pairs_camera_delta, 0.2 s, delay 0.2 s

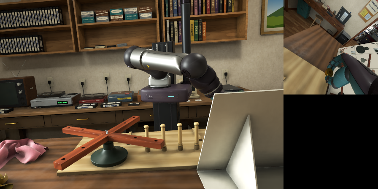R 282 109 630, 7 98 19, 100 -6 -5, 21, tips 15 29 124, 24 65 125, 6 66 125, -10 42 56, -22 41 51. Base. Camera 348, -7 -98 -19

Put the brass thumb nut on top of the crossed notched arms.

position x=-10 y=-18 z=-3 grip=-15 thumb thumb_x=+1 thumb_y=+18 thumb_z=-5 index index_x=-1 index_y=-7 index_z=-2 middle middle_x=-1 middle_y=-9 middle_z=-4 ring ring_x=+0 ring_y=+0 ring_z=-1 little little_x=+0 little_y=+0 little_z=+0
